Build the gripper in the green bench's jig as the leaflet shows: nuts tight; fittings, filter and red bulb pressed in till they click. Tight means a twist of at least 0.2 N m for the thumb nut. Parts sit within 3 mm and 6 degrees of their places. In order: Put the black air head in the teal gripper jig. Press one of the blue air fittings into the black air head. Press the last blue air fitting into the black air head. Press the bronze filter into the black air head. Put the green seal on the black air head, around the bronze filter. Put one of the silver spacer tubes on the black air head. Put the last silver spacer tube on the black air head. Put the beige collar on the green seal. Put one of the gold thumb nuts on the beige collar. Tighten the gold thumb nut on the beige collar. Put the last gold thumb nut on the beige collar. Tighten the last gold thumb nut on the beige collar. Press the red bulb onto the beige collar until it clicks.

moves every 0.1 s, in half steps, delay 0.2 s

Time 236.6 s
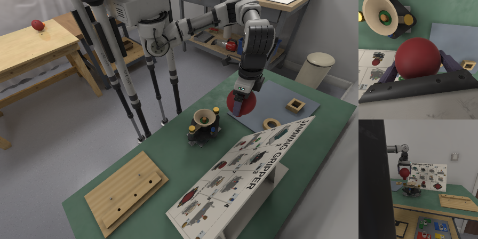C550 R541613355500600500555500584099e555567443

R394480496
R401494497
R432512499
R465524499
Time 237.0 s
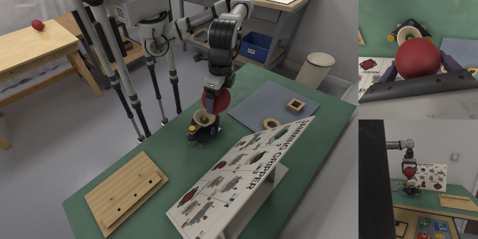C550 R519609355500600500555500584099e553562437

R487518499
hold
hold
hold
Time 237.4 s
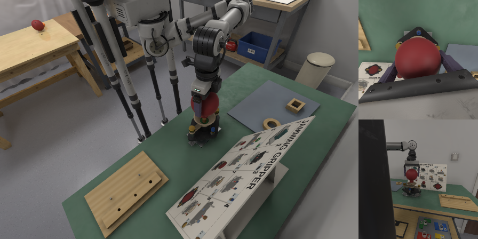C550 R515613355500600500555500584099e553562435

hold
R500500500
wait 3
R500502500
R501508499
R501514499
R500518500
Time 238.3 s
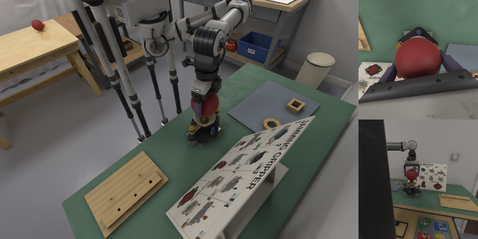C550 R515613355500600500555500584099e554563435

R499522501
R500524500
R500524500
R500524500
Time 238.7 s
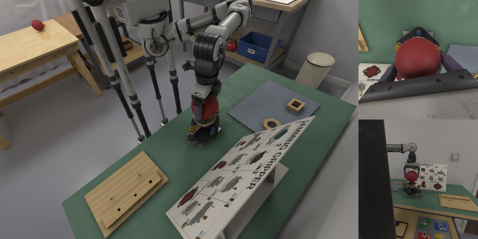C550 R515618354500600500555500584099e554565434

R499520501
R500516500
hold
R499510501
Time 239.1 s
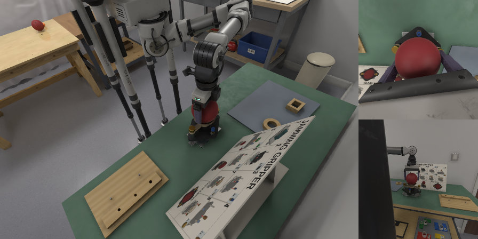C550 R515622354500600500555500584099e555567434

R499502501
R499492501
R497490500
hold
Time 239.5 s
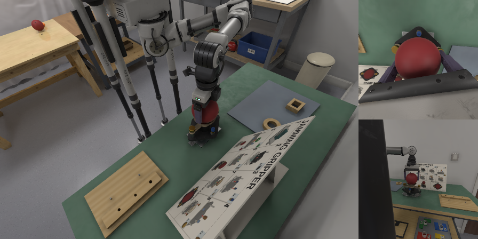C550 R515622354500600500555500584099e555567435

R499490501
hold
hold
hold
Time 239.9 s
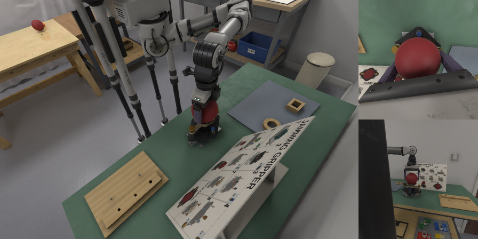C550 R515621354500600500554500584099e555566435

R500500500500500500514
R500504500
R500504500
hold
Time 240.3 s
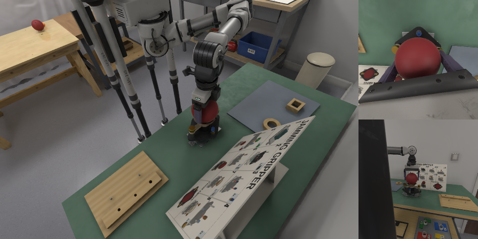C550 R515622354500600500554500584099e555566435

hold
hold
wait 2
R500478500
R500456500
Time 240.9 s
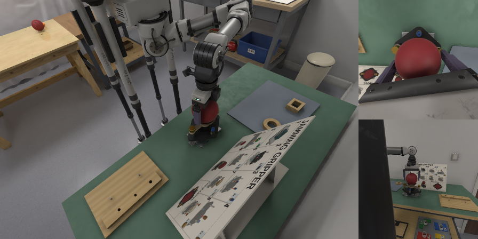C550 R515622354500600500554500584110e555567435

R500438500
R500428500
R500412500
R500406500
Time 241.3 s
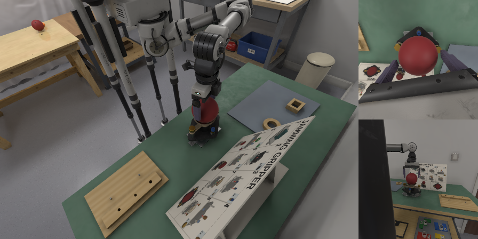C550 R515612355500600500554500584110e553561435

R500424500
R500450500
R500476500
hold
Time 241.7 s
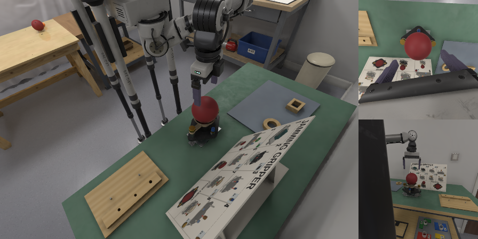C550 R515595355500600500555500584110e551555434

hold
hold
hold
hold
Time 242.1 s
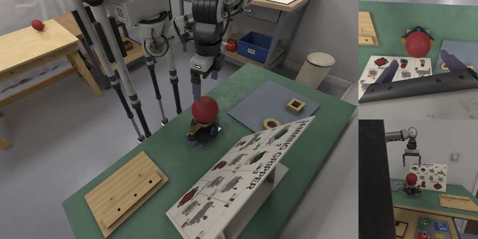C550 R515593355500600500555500584110e551554434

hold
hold
hold
hold
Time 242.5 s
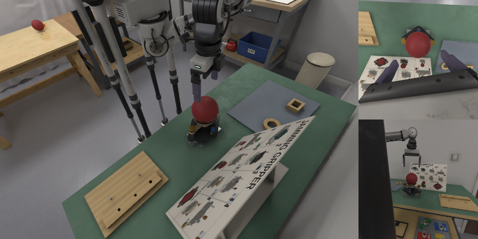C550 R515593355500600500555500584110e551554434

hold
hold
hold
hold
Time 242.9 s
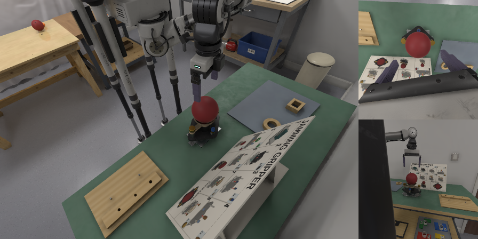C550 R515593355500600500555500584110e551554434

done
